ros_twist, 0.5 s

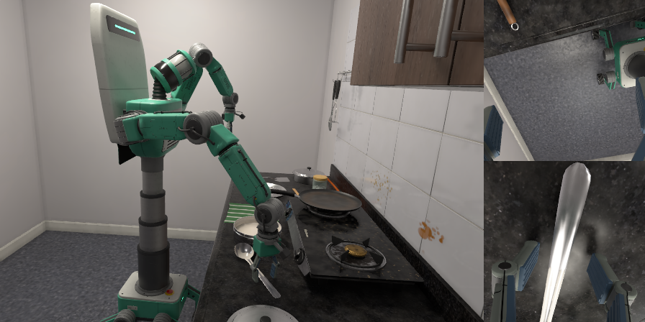R 565 -568 25, 0 0 -100, -88 -47 0, 52. L 324 438 310, 0 0 -100, 0 -100 0, 116. Base. Camera 535 -1476 612, -6 97 -23, 100 8 5

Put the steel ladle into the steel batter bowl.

right_twist: {linear: {x: 0.004, y: 0.004, z: -0.024}, angular: {x: 0.00, y: -0.01, z: 0.02}}
right_gripper: {position: 0.051}
left_twist: {linear: {x: 0.000, y: 0.000, z: 0.000}, angular: {x: 0.00, y: 0.00, z: 0.00}}
left_gripper: {position: 0.116}
cmd_vel: {linear: {x: 0.000, y: 0.000}, angular: {z: 0.000}}
